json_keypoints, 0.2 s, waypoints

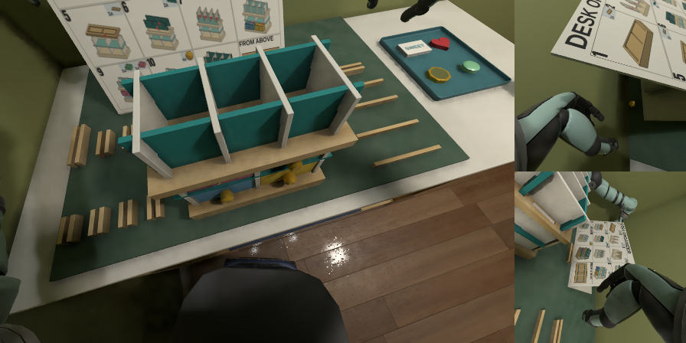R 576 -166 1004, 42 0 -91, 32 94 15, 22, tips 13 15 104, 12 64 105, 5 37 62. L 722 443 966, 3 11 -99, -88 47 2, 21, tips 13 -15 104, 13 -62 105, 5 -36 62. Base. Camera 273 4 1124, 41 3 -91, 3 -100 -1
{"right": {"points": [525.5, -165.9, 1112.4, 569.6, -185.7, 1000.5, 582.9, -145.9, 1006.8], "thumb": [12.8, 15.2, 104.3], "index": [12.1, 63.6, 105.4], "middle": [5.5, 36.8, 61.9]}, "left": {"points": [717.5, 429.4, 1084.8, 703.4, 452.9, 966.2, 739.9, 433.4, 965.2], "thumb": [12.9, -15.2, 104.5], "index": [13.3, -62.1, 105.0], "middle": [4.6, -36.5, 62.4]}, "base": [0.0, 0.0, 0.000]}

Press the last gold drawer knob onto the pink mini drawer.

{"right": {"points": [525.5, -166.1, 1112.4, 569.5, -185.9, 1000.5, 582.9, -146.1, 1006.8], "thumb": [12.8, 15.1, 104.3], "index": [12.1, 63.5, 105.4], "middle": [5.5, 37.1, 61.4]}, "left": {"points": [722.0, 424.9, 1055.5, 709.4, 448.3, 936.6, 743.8, 423.6, 935.6], "thumb": [12.0, -14.8, 104.2], "index": [12.3, -63.1, 105.0], "middle": [4.5, -36.6, 62.7]}}
